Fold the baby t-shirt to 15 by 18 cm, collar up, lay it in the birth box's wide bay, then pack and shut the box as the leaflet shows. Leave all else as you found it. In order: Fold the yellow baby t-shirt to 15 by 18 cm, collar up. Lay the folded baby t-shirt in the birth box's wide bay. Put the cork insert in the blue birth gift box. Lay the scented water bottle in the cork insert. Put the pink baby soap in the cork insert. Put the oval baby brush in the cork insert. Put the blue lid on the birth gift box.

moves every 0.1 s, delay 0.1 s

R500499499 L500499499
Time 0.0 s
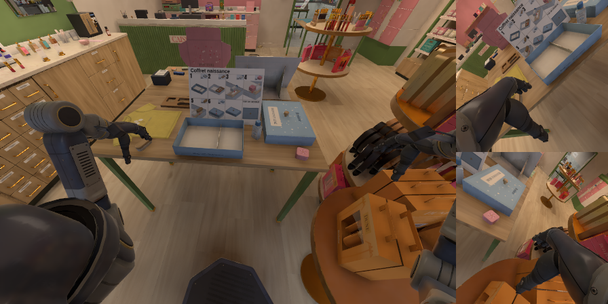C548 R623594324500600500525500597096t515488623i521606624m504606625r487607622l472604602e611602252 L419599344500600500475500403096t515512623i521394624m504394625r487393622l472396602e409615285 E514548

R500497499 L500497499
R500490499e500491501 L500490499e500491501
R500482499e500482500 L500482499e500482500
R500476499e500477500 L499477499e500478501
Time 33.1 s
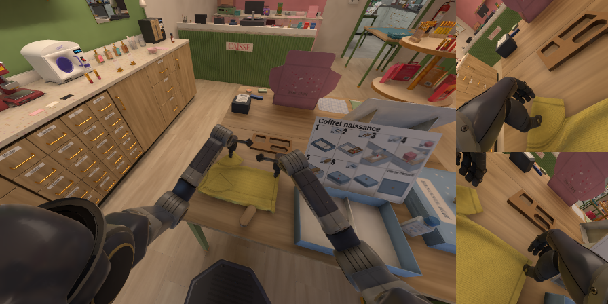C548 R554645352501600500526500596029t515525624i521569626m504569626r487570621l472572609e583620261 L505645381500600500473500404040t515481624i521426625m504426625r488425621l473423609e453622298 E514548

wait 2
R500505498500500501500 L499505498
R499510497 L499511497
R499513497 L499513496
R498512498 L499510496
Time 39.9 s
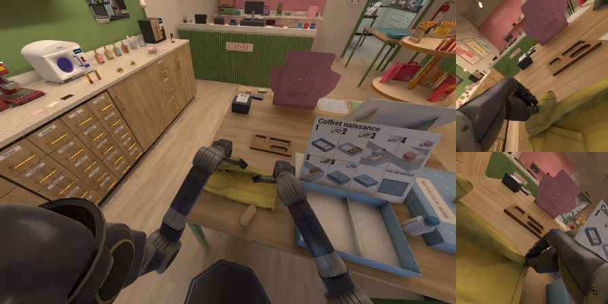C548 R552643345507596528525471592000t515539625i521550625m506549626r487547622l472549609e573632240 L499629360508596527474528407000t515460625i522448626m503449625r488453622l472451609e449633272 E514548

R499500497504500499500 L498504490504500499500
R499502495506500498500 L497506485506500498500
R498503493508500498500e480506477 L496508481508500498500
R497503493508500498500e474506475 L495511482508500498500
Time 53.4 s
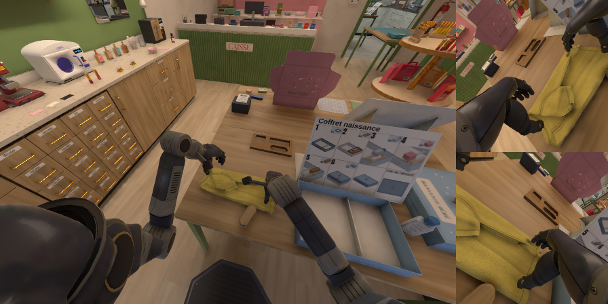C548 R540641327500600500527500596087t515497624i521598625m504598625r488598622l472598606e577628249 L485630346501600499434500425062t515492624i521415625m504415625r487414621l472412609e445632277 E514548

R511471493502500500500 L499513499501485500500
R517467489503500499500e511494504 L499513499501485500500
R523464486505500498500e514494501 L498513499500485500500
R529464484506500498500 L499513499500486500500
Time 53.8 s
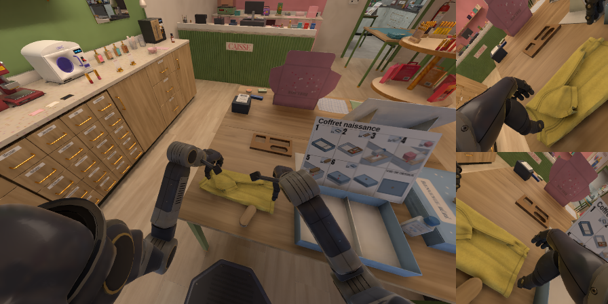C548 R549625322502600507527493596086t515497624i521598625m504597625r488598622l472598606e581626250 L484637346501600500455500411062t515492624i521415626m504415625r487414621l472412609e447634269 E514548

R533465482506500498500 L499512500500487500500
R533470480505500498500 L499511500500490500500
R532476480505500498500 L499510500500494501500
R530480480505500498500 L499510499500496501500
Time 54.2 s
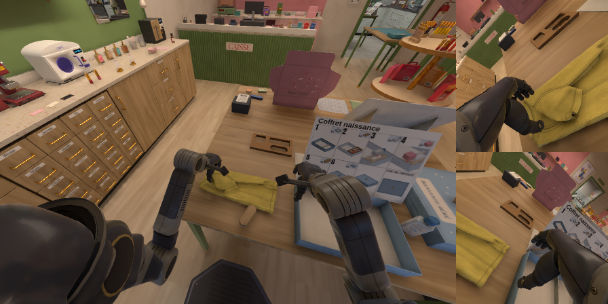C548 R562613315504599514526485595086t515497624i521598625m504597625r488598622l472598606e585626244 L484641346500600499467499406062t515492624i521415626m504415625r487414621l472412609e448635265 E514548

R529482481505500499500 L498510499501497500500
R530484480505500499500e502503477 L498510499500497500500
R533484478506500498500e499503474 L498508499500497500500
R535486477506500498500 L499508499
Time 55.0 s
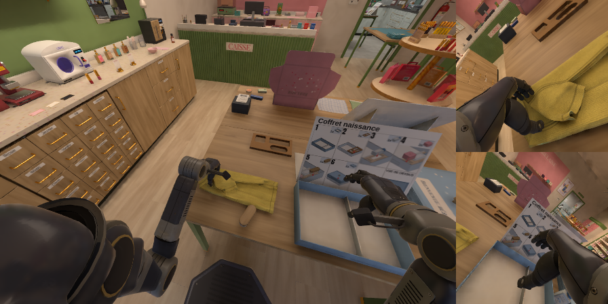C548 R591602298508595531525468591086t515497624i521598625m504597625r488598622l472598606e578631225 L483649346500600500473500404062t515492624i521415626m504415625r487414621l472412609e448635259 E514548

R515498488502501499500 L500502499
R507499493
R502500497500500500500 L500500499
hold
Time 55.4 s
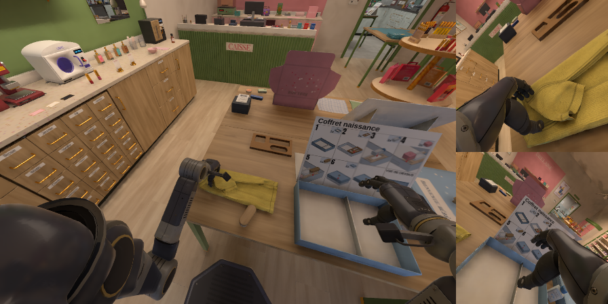C548 R595602295509594533525466591086t515497624i521598625m504597625r488598622l472598606e576632223 L483650346500600500473500404062t515492624i521415626m504415625r487414621l472412609e448635258 E514548

hold
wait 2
R498500500
L498499500
hold
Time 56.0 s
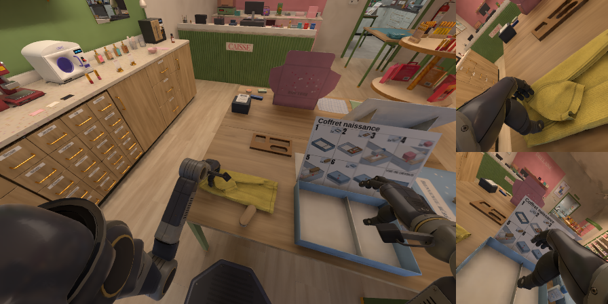C548 R595602295509594533525466591086t515497624i521598625m504597625r488598622l472598606e575632223 L483650346500600500473500404062t515492624i521415626m504415625r487414621l472412609e448635258 E514548

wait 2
L500500499
hold
L500501499
hold
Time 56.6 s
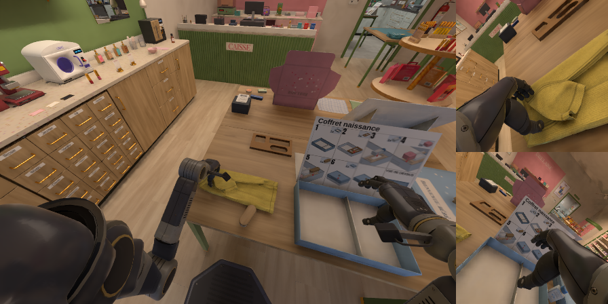C548 R595602295509594533525466591086t515497624i521598625m504597625r488598622l472598606e575632223 L483650346500600500473500404062t515492624i521415626m504415625r487414621l472412609e448635258 E514548

L499501499
L499501499
hold
hold
hold
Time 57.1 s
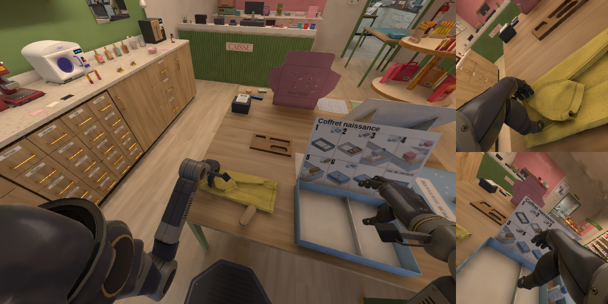C548 R595602295509594533525466591086t515497624i521598625m504597625r488598622l472598606e575632223 L483650346500600500473500404062t515492624i521415625m504415625r487414621l472412609e448635258 E514548

L499501499
L499503499
hold
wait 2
Lt500508500i500492500m500492500r500492500l500493498
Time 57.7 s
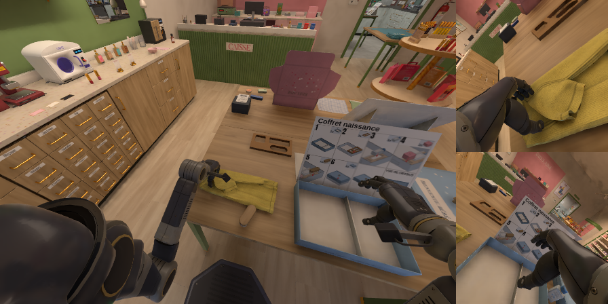C548 R595602295509594533525466591086t515497624i521598625m504597625r488598622l472598606e575632223 L483651346500600501473501404062t515492624i521415625m504414625r487414621l472412609e449635258 E514548

L500501499499500500500t500519499i500481499m500481500r500485500l500487495
Lt501522497i500478497m500477499r500487500l500488495
Lt501518496i500483496m499480498r500492500l500492496
Lt501506498i500493498m499488498r500495500l500497498
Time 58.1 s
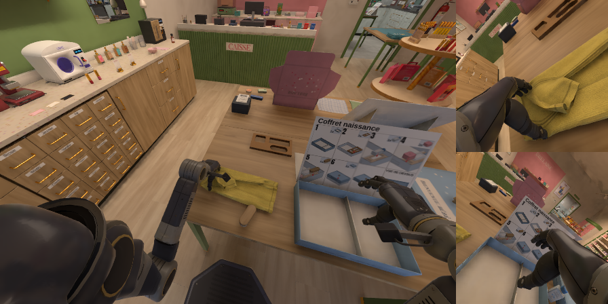C548 R595602295509594533525466591086t515497624i521598625m504597625r488598622l472598606e575632223 L483651346500600500473500404096t516513622i521393623m504392625r487400621l472399604e449635258 E514548

Lt500498501i500503501
Lt499494503i500506503m500499500
Li500506502m500502500
L499500500i500504502m500504501
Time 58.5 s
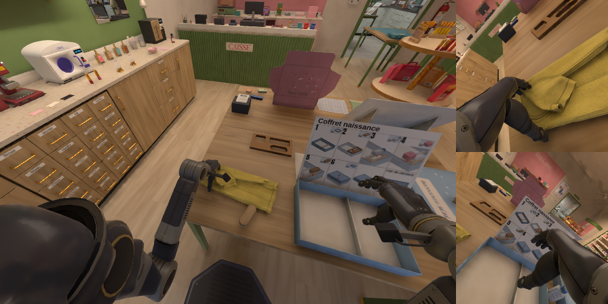C548 R595602295509594533525466591086t515497624i521598625m504597625r488598622l472598606e575632223 L483651346500600500473500404096t515511623i521394624m504388624r487396621l473401605e449635258 E514548

L499501500m500505501
L499501499i500504501m500506501
Li500503501m500506501
Lm500506501
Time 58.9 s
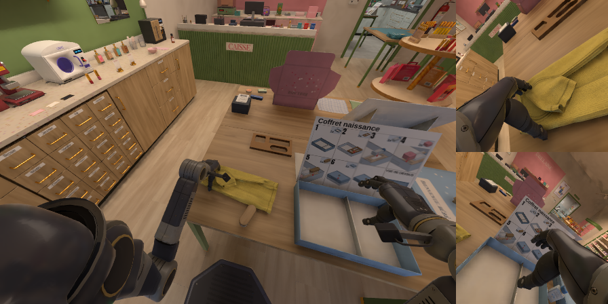C548 R595602295509594533525466591086t515497624i521598625m504597625r488598622l472598606e575632223 L483651346500600500473500404096t515509624i521397625m504393624r487396621l473401605e449635258 E514548

Lm501505501
Lm501505501
hold
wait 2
L499494498m500503501
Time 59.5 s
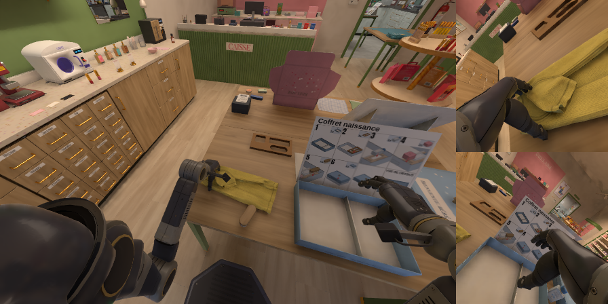C548 R595602295509594533525466591086t515497624i521598625m504597625r488598622l472598606e575632223 L483651346500600500473501404096t515509624i521398625m504397625r487396621l473401605e449635258 E514548

L499488497
L499484498499499500500i500499500m500501500
L499484499m500498499
L499490499
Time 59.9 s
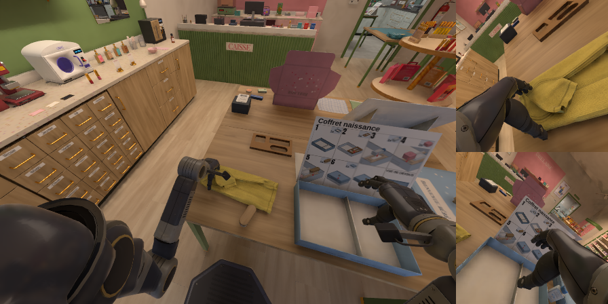C548 R595602295509594533525466591086t515497624i521598625m504597625r488598622l472598606e575632223 L482646346500600499473499404096t515509624i521398625m504399626r487396621l473401605e448635261 E514548

hold
hold
hold
L503497498500503500500t500490501i500506500m500509501r500509500l500508504
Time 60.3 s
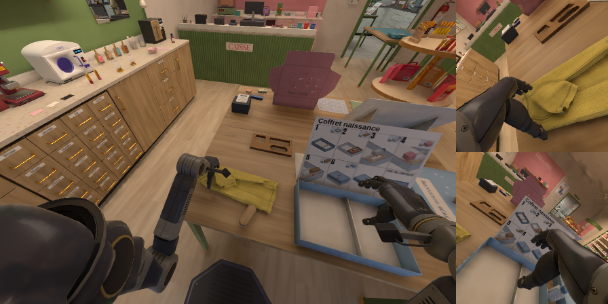C548 R595602295509594533525466591086t515497624i521598625m504597625r488598622l472598606e575632223 L482644346500600499474499404096t515509624i521398626m504397625r487396621l473401605e448635262 E514548

L507494497500507500500t500487501i500509500m500513501r500512500l500512504
L511490496501512500500t500488500i500510499m500512500r500512500l500512503
L513487495501515500500t500491499i500509499m500511499r500512500l500512501
L515486494500516500500t500490500i500511500m500512500r500512500
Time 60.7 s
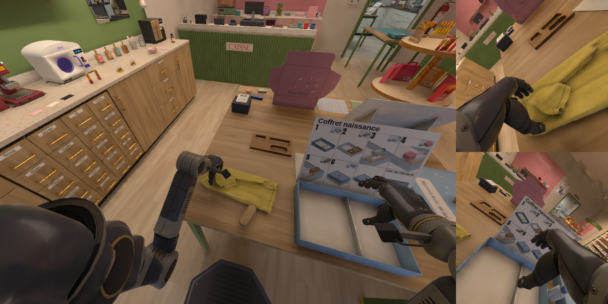C548 R595602295509594533525466591086t515497624i521598625m504597625r488598622l472598606e575632223 L487640344500600500458500409069t515495625i521410625m504411625r487411621l473417611e448635265 E514548

L517486494500517500500t500488500i500513500m500512500r500512500l499504498
L517488494500517500500t500489500i500512500m500512500r500512500l499506499
L518491494500517500500t500490500i500512500m500512500r500512500l500509500
L518493494500516499500t500490500i500511500m499510500r500511500l500505500
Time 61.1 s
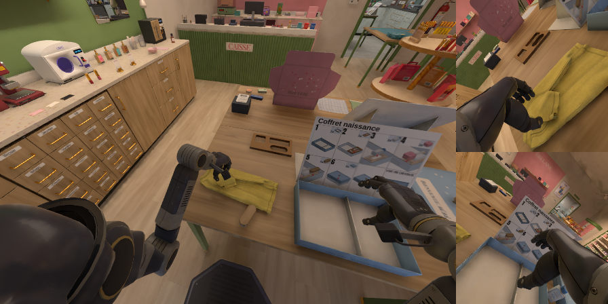C548 R595602295509594533525466591086t515497624i521598625m504597625r488598622l472598606e575632223 L495635342499600500436500423040t515482625i521426625m505427625r487427622l472426609e448633272 E514548

L518494494500516499500t500491500i500505500m499505500r500505500l500505500
L518495493500517500500t500496500i500504500m500503500r500503500
L518497492500517500500i500501500
L518498492500516500500t501494498i500505499m500503499
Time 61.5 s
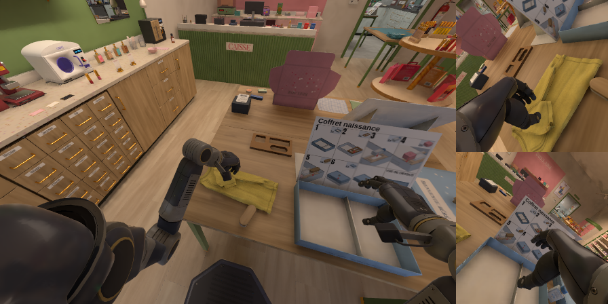C548 R595602295509594533525466591086t515497624i521598625m504597625r488598622l472598606e575632223 L503634339500600500419500442027t515475625i521432625m504433626r487433622l472431609e448632278 E514548

L518497493500516499500t500499500i500501500m500501500
L519498492500517499500t500499500
L520499491500517500500m500499500
L521500491500517500500
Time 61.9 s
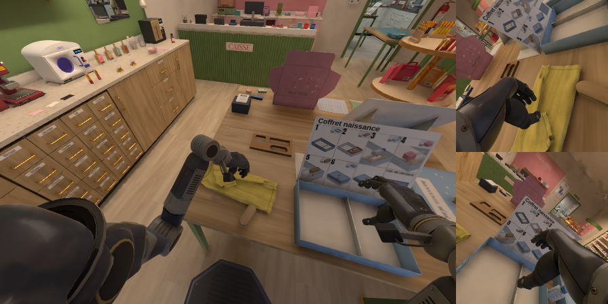C548 R595602295509594533525466591086t515497624i521598625m504597625r488598622l472598606e575632223 L512633336500600500407500464024t515473624i521434625m504434625r487433622l472431609e449630283 E514548

L522502492500518499500
L523503492500518499500
L523503491500517500500
L522503490500517500500
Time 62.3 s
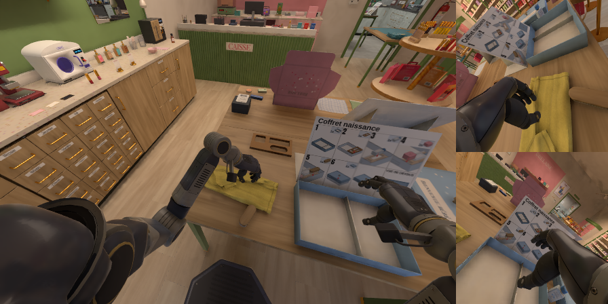C548 R595602295509594533525466591086t515497624i521598625m504597625r488598622l472598606e575632223 L522634332500600500400500491024t515473624i521434625m504434625r487433622l472431609e452627289 E514548

L522503490500517499500
L522504491500517499500
L523505491500516500500
L524506491500515500500
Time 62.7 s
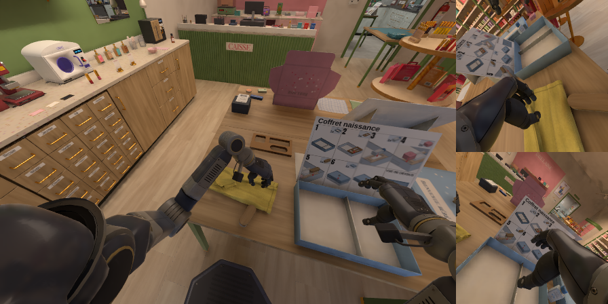C548 R595602295509594533525466591086t515497624i521598625m504597625r488598622l472598606e575632223 L532636329500600500401500516024t515473624i521434625m504434625r487433622l472431609e456624295 E514548

L523507491500514500500
L519510492500512499500
L515513492500510499500
L510514494500507499500
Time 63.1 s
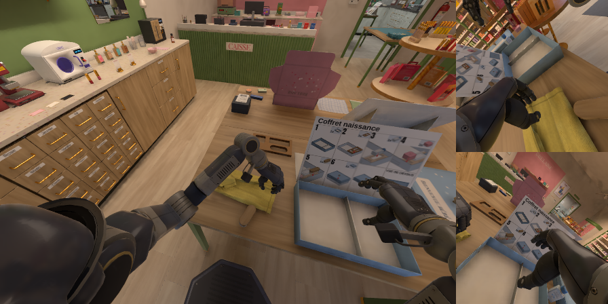C548 R595602295509594533525466591086t515497624i521598625m504597625r488598622l472598606e575632223 L541641325500600500406500535024t515473624i521434625m504434625r487433622l472431609e461621298 E514548

L506514496501504500500
L502510497
hold
L499499499500500499500
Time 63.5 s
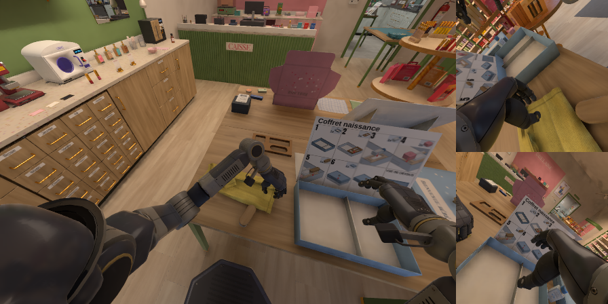C548 R595602295509594533525466591086t515497624i521598625m504597625r488598622l472598606e575632223 L543645324499600500408499538024t515473624i521434625m504434625r487433622l472431609e461621297 E514548

hold
L499500500
L501503499
L502506498
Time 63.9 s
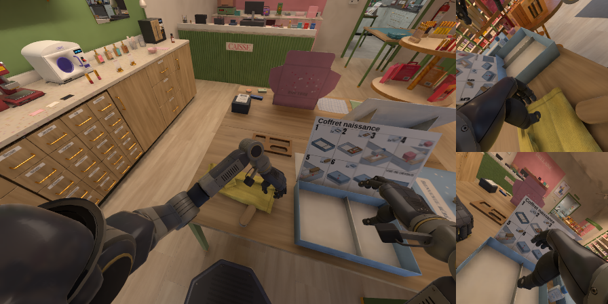C548 R595602295509594533525466591086t515497624i521598625m504597625r488598622l472598606e575632223 L543646324500600500408500538024t515473624i521434625m504434625r487433622l472431609e461621297 E514548

L502507497
L502507498
L502507498
L502507498499500499500
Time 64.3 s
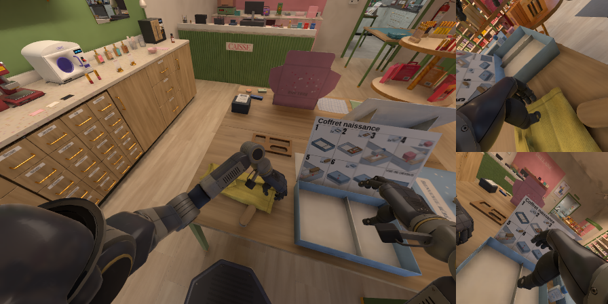C548 R595602295509594533525466591086t515497624i521598625m504597625r488598622l472598606e575632223 L545649323500600500408500538024t515473624i521434625m504434625r487433622l472431609e462622296 E514548

L501504498
hold
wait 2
L499500500
L499502500
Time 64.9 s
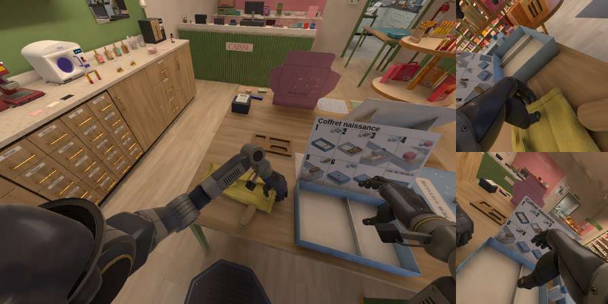C548 R595602295509594533525466591086t515497624i521598625m504597625r488598622l472598606e575632223 L545650323501600499408501538024t515473624i521434625m504434625r487433622l472431609e462622296 E514548

L499502499
L499502499
hold
hold
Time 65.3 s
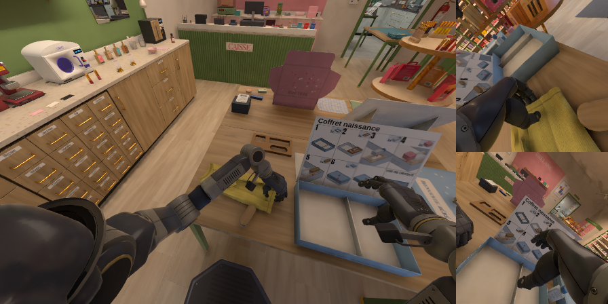C548 R595602295509594533525466591086t515497624i521598625m504597625r488598622l472598606e575632223 L545651323501600499408501538024t515473624i521434625m504434625r487433622l472431609e462622296 E514548

Lt500496500i500504500m500504500r500504500l500505500
L499501499t500495500i500505500r500505500
Li500505500m500505500r500505500l500506500
L500502499t500495500i500505500m500505500r500505500l500506500
Lt500495500i500505500m500505500r500505500l500506500
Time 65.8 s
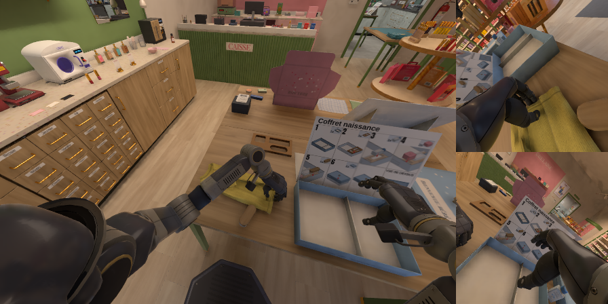C548 R595602295509594533525466591086t515497624i521598625m504597625r488598622l472598606e575632223 L545651323501600500408501538015t515469624i521439625m504438625r487438622l472437610e462622296 E514548

L499502499500500500500t500495500i500506500m500505500r500505500l500506500
L499502499t500495500i500506500m500505500r500505500l501506500
Lt500494500i500506500m500505500r500505500l501506500
Lt500494500i500506500m500505500r500505500l500506500
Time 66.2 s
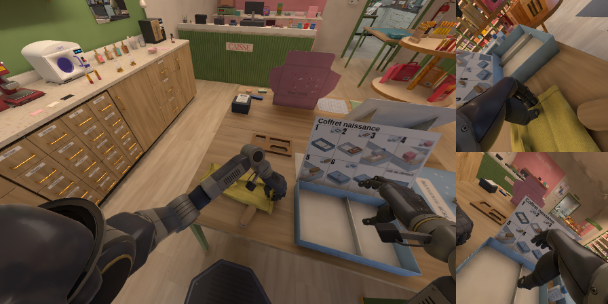C548 R595602295509594533525466591086t515497624i521598625m504597625r488598622l472598606e575632223 L545651323501600500408501538005t515465625i521445626m504444625r487444622l472445610e462622296 E514548

Lt500493500i500506499m500505500r500506500l500505499
Lt501497499i500506498m500506500r500506500
L500502499m500506499
L499502499t502481494i499509497m501505497
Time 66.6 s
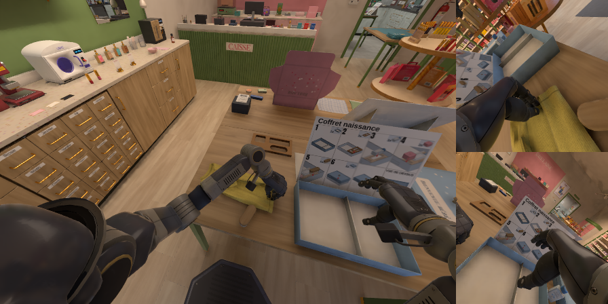C548 R595602295509594533525466591086t515497624i521598625m504597625r488598622l472598606e575632223 L545651323501600500408501538000t514464626i522450626m504449627r487451622l472451609e462622296 E514548

L499501499t504467487i498515494m501507496
Lt505457479i497521490m501509494
L499502499
L499502499m501511494
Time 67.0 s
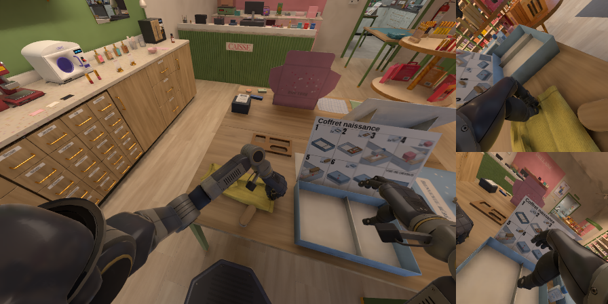C548 R595602295509594533525466591086t515497624i521598625m504597625r488598622l472598606e575632223 L545651323501600500408501538000t514461625i520449626m504449626r487453622l472451609e462622296 E514548

hold
Li497522489
hold
hold
hold
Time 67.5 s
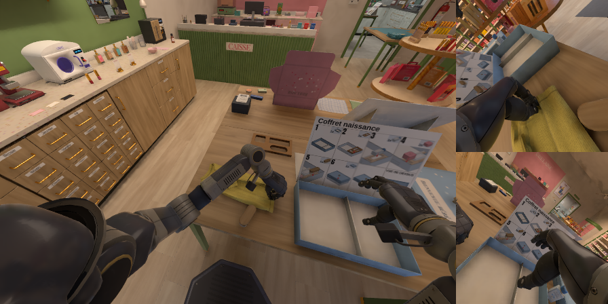C548 R595602295509594533525466591086t515497624i521598625m504597625r488598622l472598606e575632223 L545651323501600500408501538000t514460625i522449626m506449626r487453622l472451609e462622296 E514548

L499497499
L498494499
L497490500499500498500
L495487501499500497500
L494484501499500497500
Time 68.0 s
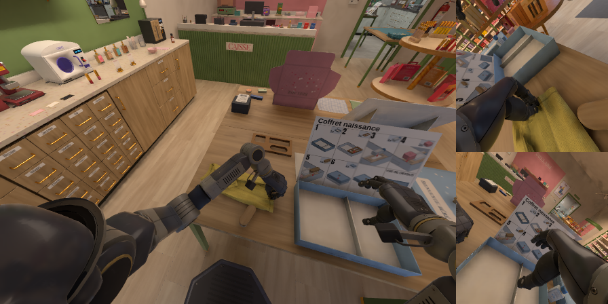C548 R595602295509594533525466591086t515497624i521598625m504597625r488598622l472598606e575632223 L545648323502600499408503538000t514460625i522449626m506449626r487453622l472451609e461622296 E514548

L494484501499500497500
L495486501499500497500
L495488501499500497500
L495491501499500497500
